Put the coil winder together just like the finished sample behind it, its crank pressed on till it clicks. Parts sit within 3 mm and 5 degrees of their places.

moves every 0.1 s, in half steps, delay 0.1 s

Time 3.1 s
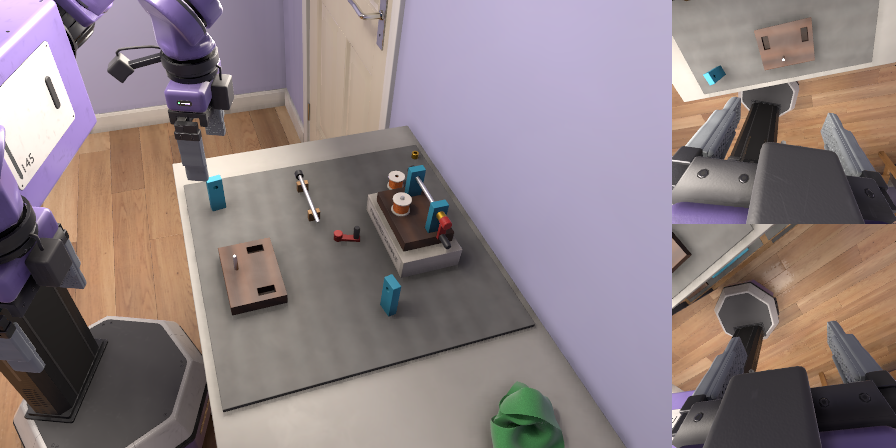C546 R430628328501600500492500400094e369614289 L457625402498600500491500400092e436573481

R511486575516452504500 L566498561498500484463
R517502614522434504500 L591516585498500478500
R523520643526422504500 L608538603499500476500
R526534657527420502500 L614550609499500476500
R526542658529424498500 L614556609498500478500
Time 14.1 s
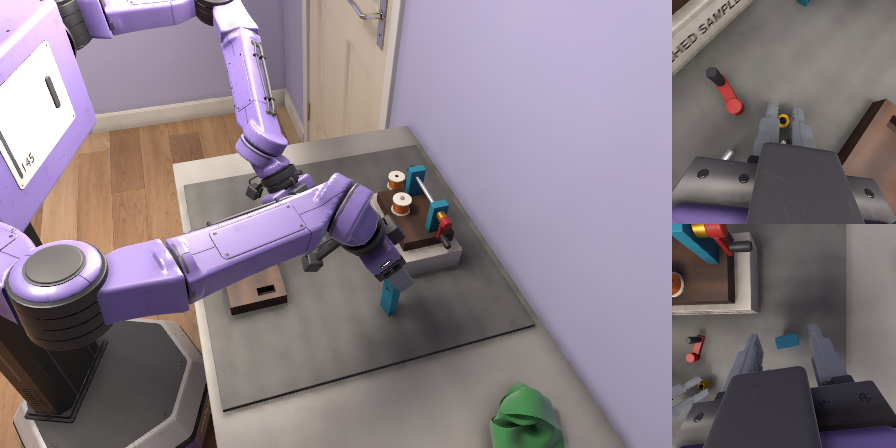C546 R533673385546586523544501410053e435618332 L499695419546578458432501427015e446615511

hold
hold
hold
L498500499500500500525
hold
hold
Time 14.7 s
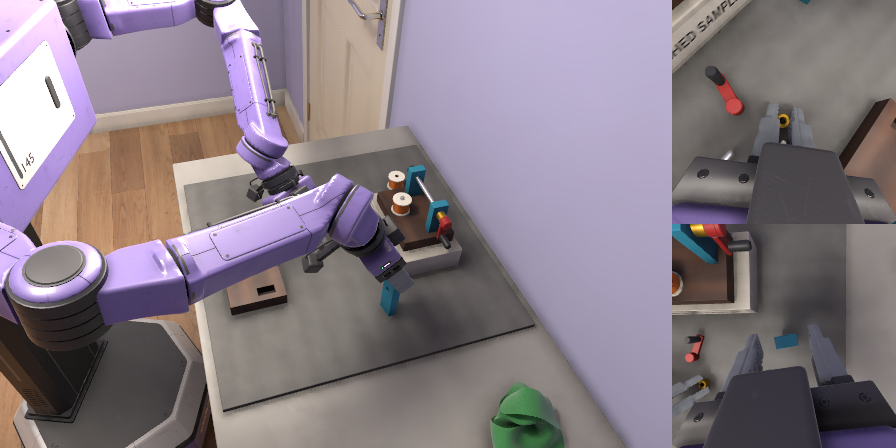C546 R533673385545586523544501410053e435618332 L499696419546578458432501427022e446616511

hold
R499510502 L499486504
R499528502500498500500 L497464507501496503500
R499544502500496500500e499526502 L500442532503486510500e488464525
R500550500e502530505 L506430571503468519500
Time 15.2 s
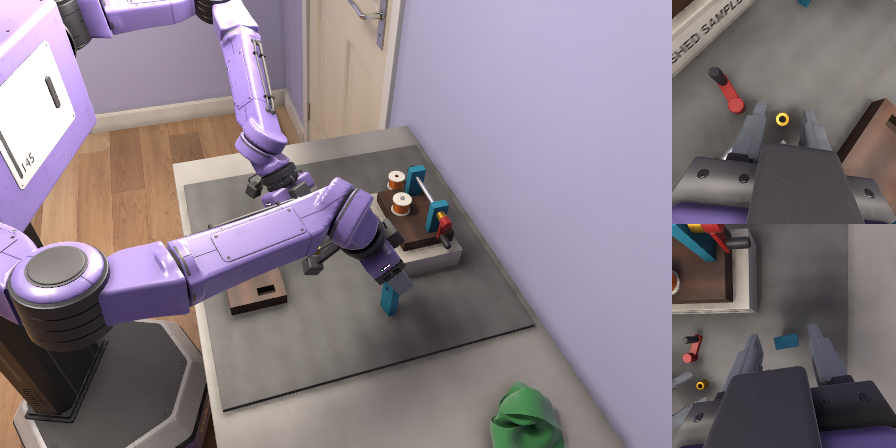C546 R533676385545586523544501410053e435618332 L499693420546578459433500426040e446615512

R500542500 L521434609506452528500
R500530500 L541446635507442531500
R499518502 L565460640507438531500
L587472633509438527500
L605482621509440525500
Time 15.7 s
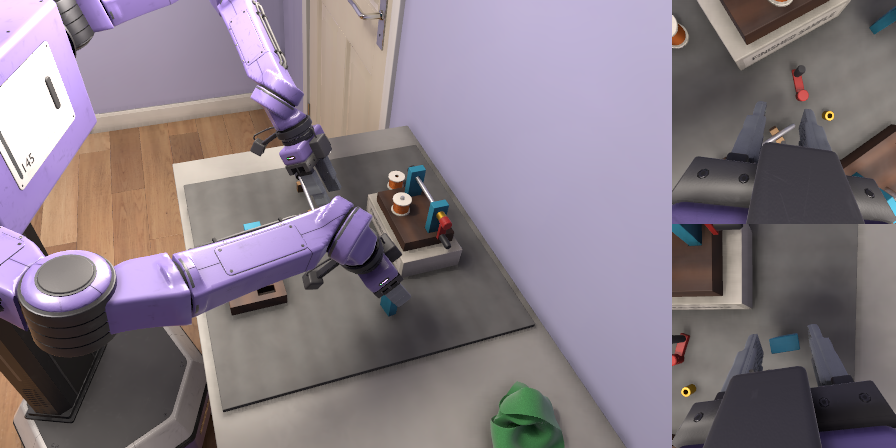C546 R533683385545586524545501411053e435623333 L505681443542588477464494407040e441605521

L621490608509442521500
L630502596510444517500
R500500500 L635514583510446513500
L618526566509454510500
L591538547509466506500
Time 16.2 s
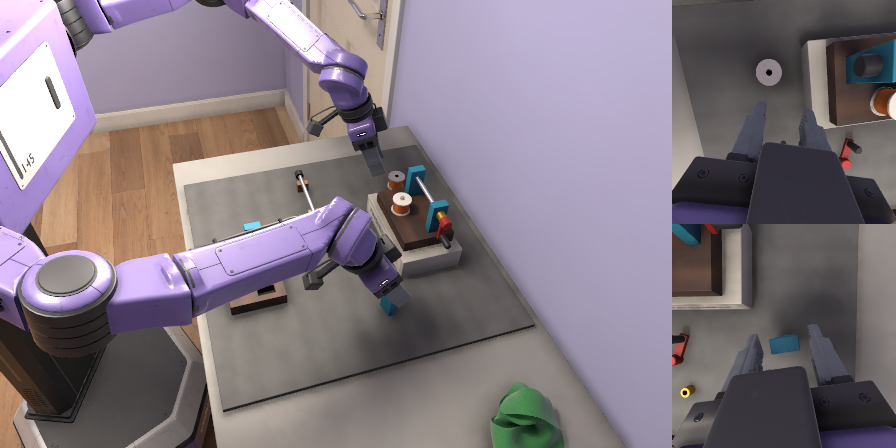C546 R533683385545586524545501411053e435623333 L530680463534594499504497400040e445605511

L556536526506478502500
L527524513
hold
hold
hold
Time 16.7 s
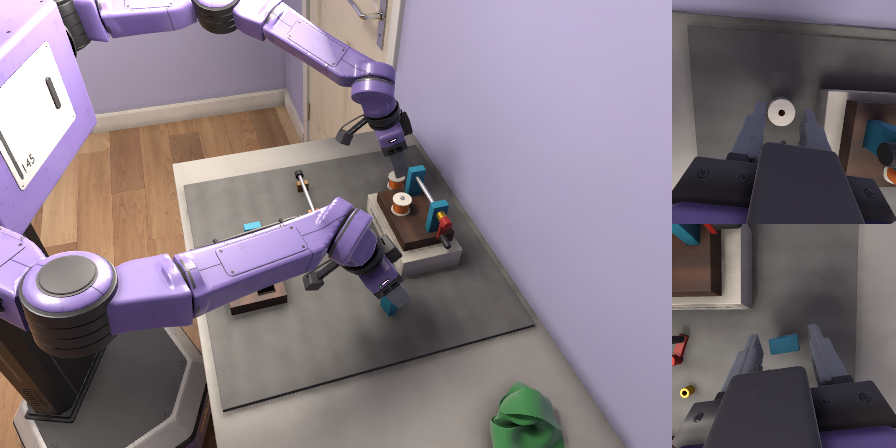C546 R533683385545586524545501411053e435623333 L540685468531595506517500401040e450613499

hold
R500500500500500500467 L502500501500500500520
R500500500
hold
hold
hold
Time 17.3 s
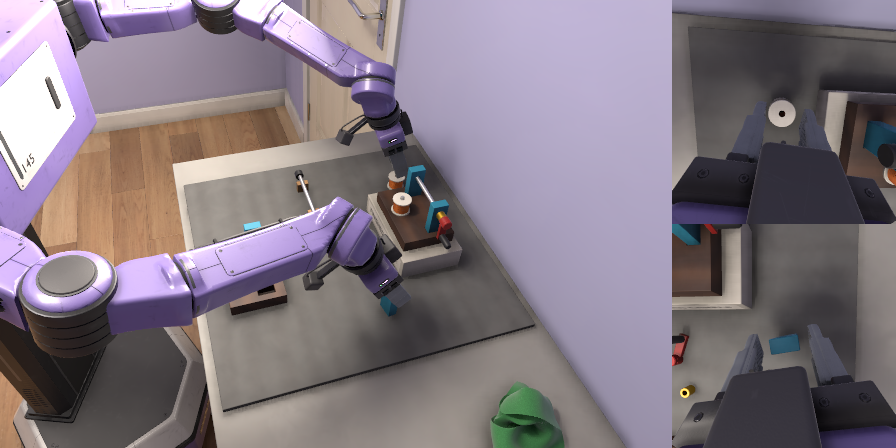C546 R533683385545586524545501411053e435623333 L540685468531595506517500401040e450613499

hold
hold
hold
R498496499 L500502500
R494478500498496499500 L500516500
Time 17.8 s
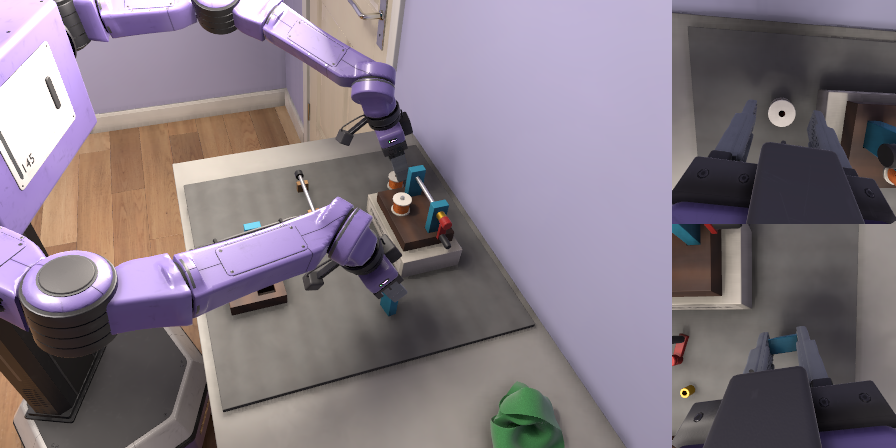C546 R533683385545586524545501411029e435623333 L540685468531595506517500401060e450613499

R484456502496486500500 L502532501
R456438508486464503500 L502542501
R424436513479442505500e482472463 L502540501
R392444518474424505500e472478446 L500530500
R373454517476414506500e467486442 L498522499
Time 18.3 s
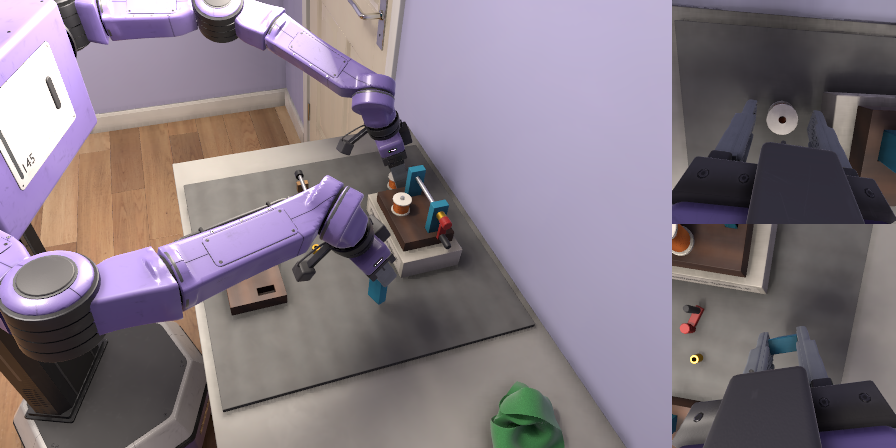C546 R525674387539589525563494423029e434618329 L540692468531595506517500401060e450616497

R362466517478410506500e464486445 Le501504498
R358474517481408505500e464492449
R358486517483408504500e465498454
R360494518488406504500e466506456
R368508519492408503500
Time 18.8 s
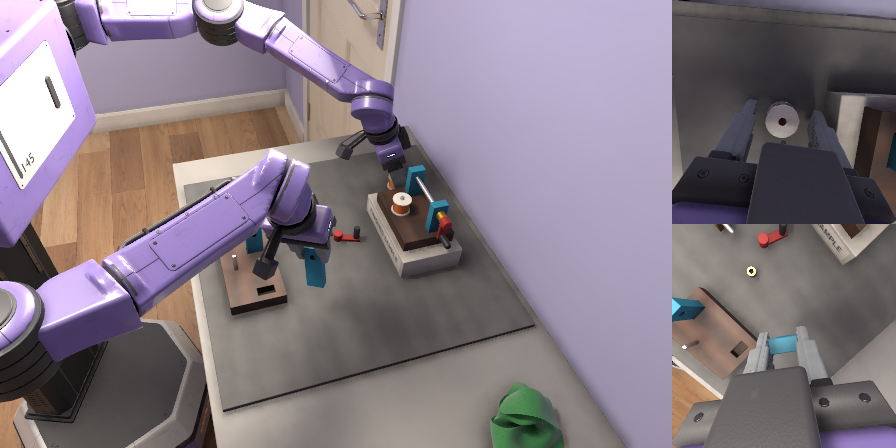C546 R497667391519593530597487478029e426616317 L540694468531595506517500401060e450618496

R379522517495414502500
R411536512497434501500
R443544508499456502500
R473538502
R488526502501490503500
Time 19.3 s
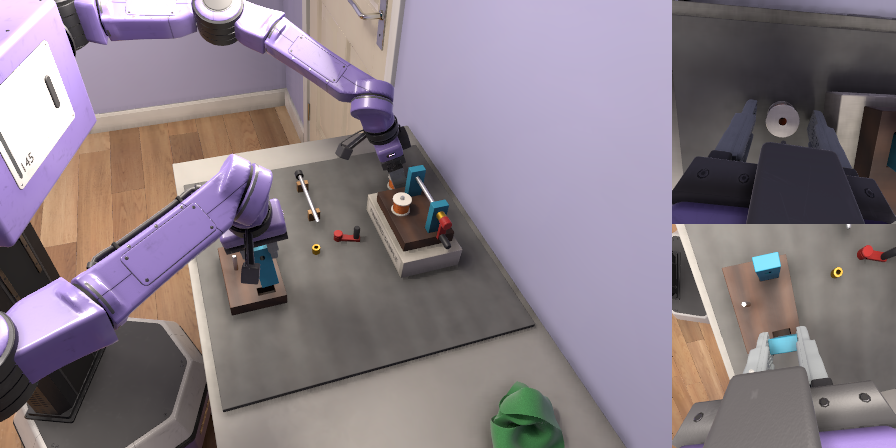C546 R477673394502594533595488528029e421619311 L540694468531595506517500401060e450618496

R497512501
hold
R500502500
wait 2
R498506499498500499500
R498510499
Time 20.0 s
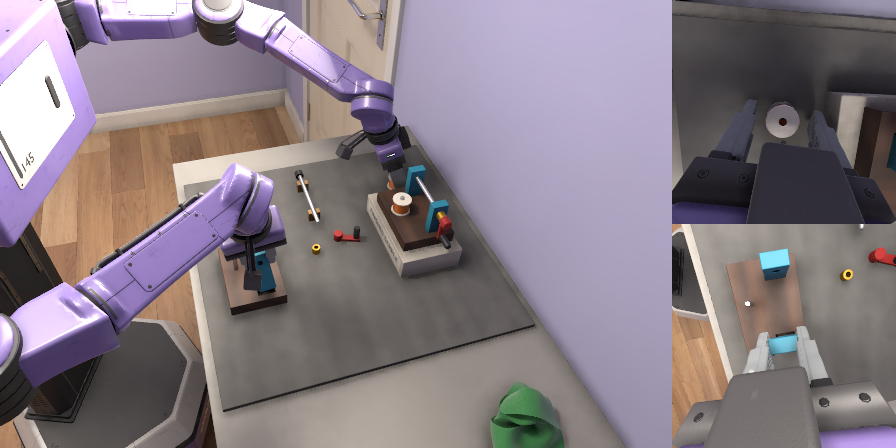C546 R476676394500594533595489530029e421620311 L540694468531595506517500401060e450618496

R496512499
R497512501
R495508502e498512499
R494504504502500501500
R498500499510500508500
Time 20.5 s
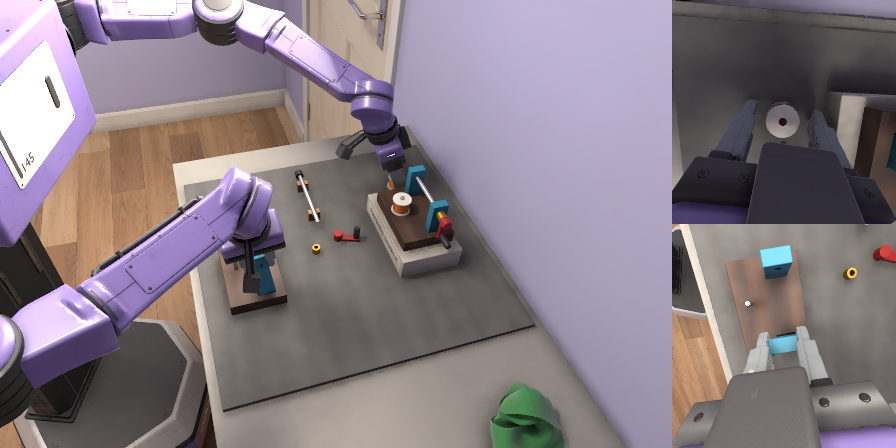C546 R476678394501595532595489530029e421621311 L540694468531595506517500401060e450618496

R505500493518500516500
R511502487523500524500
R512506485523500524500
R511510489518500520500
R509514493512500513500
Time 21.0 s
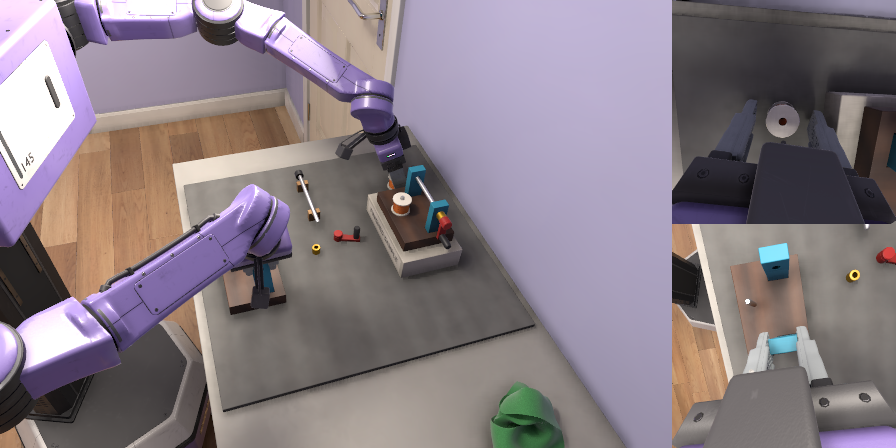C546 R476678392490590543596497529029e420624311 L540694468531595506517500401060e450618496

R504516495506500507500
R501516496
R501512498
hold
hold
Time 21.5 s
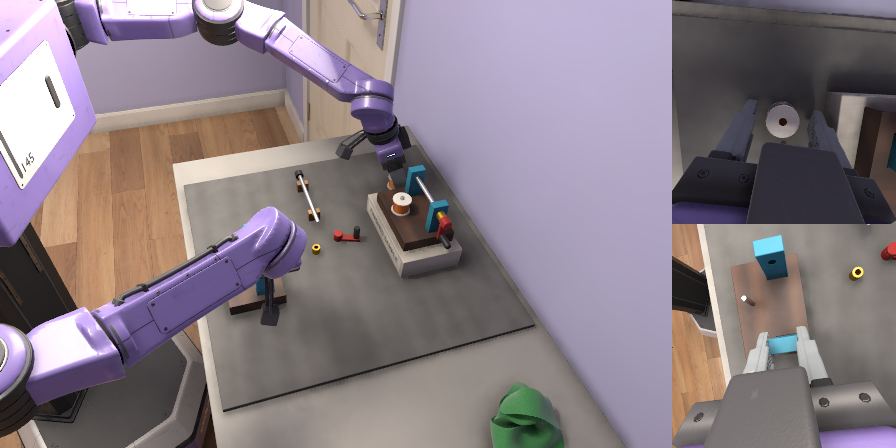C546 R478681391485586548596501529029e421626311 L540694468531595506517500401060e450618496

R500502500500500500524 L500500500500500500467
hold
hold
R500500500 L500500500
R500494500 L498496499
